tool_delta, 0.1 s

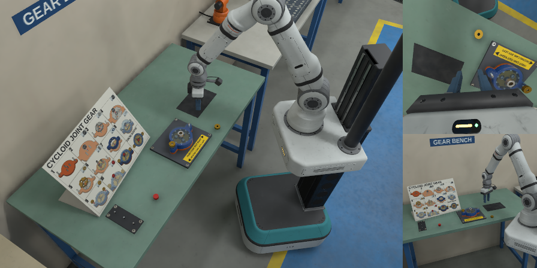R -16 1078 1036, 0 100 0, -5 0 -100, 36. Base. Camera 1199, 0 78 63, 100 0 0

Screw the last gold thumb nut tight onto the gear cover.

R500502500500500500500 B495500472
